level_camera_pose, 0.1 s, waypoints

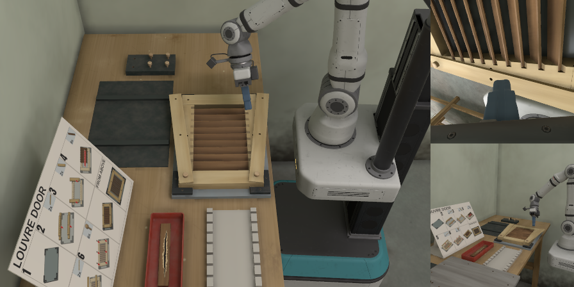R 96 1083 1094, 17 85 -49, 8 49 87, 0. Base. Camera 1175, 0 75 66, 100 0 0
R524771523517585451508549587000 B500500500

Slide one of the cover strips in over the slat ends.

R531769530529589465509533594003
